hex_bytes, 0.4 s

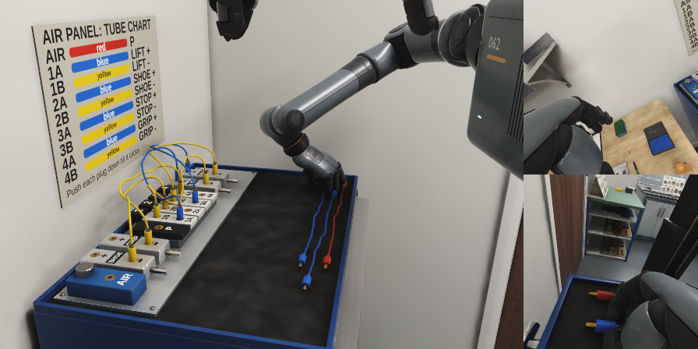R 159 454 1118, 13 91 39, 86 9 -50, 2, tips 17 33 107, 25 59 109, 6 44 75, -13 40 67. L 42 11 320, 0 100 0, 100 0 -1, 96, tips 17 13 122, 29 -106 123, 6 -107 125, -18 -107 121. Base. Camera 453, 0 35 94, 100 0 0

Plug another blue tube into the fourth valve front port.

800800800800800800FFF8128057F28087EC7EA8008047D88068017D8800800800800800800000800800800800800800800800800800800800800800800
